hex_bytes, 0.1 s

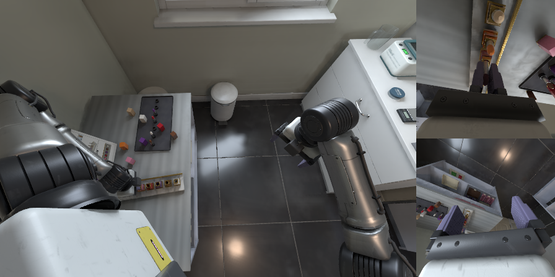R 241 475 172, 0 100 0, 65 0 -76, 94. L -316 758 104, 0 100 0, -16 0 99, 12. Base. Camera 857, 0 92 40, 100 0 0

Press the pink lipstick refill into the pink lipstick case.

8008008008008008000007FE80081A800800800E95800800800
